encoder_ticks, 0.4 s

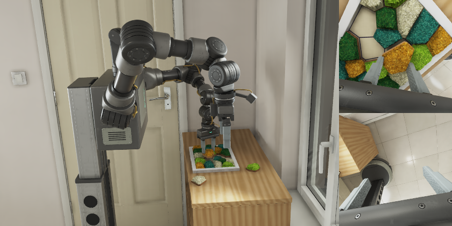R joints -19 143 17 105 -62 44 134, 449 -446 433, 0 0 -100, 0 -100 0, 110. L joints 88 46 -115 116 -67 -12 -83, 427 316 68, 0 0 -100, -87 -49 0, 49. Torso joints 765. Base. Camera 343 -1633 895, -6 95 -30, 100 4 -5
1838,3676,2240,3246,1339,2549,3572,110,3052,2574,741,3368,1287,1908,1101,49,765,0,0,2048

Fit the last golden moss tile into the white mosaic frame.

1838,3676,2239,3246,1339,2549,3571,110,3029,2572,738,3353,1305,1891,1084,37,765,0,0,2048
